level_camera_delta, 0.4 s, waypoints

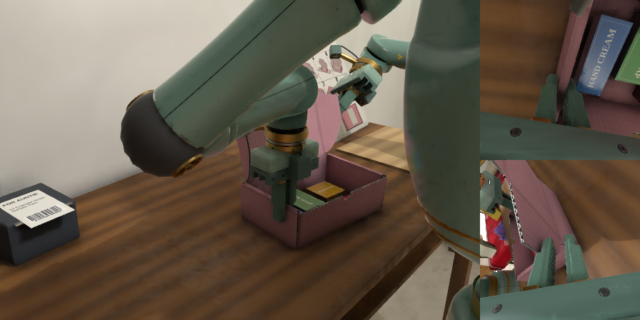R 199 324 1037, -60 51 -62, -38 49 78, 13. L 72 407 755, 0 100 0, 78 0 63, 9. Base. Camera 463, 0 38 92, 100 0 0

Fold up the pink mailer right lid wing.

R497496490497493503514 L500504500500500500491 B500500500
